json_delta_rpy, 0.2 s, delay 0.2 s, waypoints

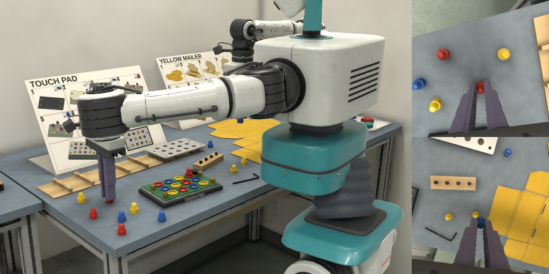R 358 -139 975, 0 0 -100, 0 -100 0, 12. L 450 320 846, 0 0 -100, 97 -23 0, 14. Base. Camera -446 1027 1354, 60 -74 -30, -78 -63 0

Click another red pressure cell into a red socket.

{"right": {"grip": 0.00}, "left": {"position": {"x": -0.1, "y": -0.1, "z": 6.6}, "rotation": {"roll": -0.1, "pitch": -0.3, "yaw": -0.3}, "grip": 0.00}, "base": {"forward": -0.1, "left": 0.0, "turn_left": 0.0}}
